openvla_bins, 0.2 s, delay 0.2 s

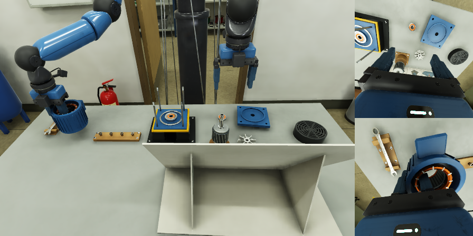R -421 -2 756, 6 77 63, 100 -1 -9, 29. L 177 -109 662, 6 78 63, 100 -2 -8, 94. Camera 525, -6 -78 -63

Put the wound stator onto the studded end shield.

128 128 128 128 128 128 0 128 128 128 128 128 128 255
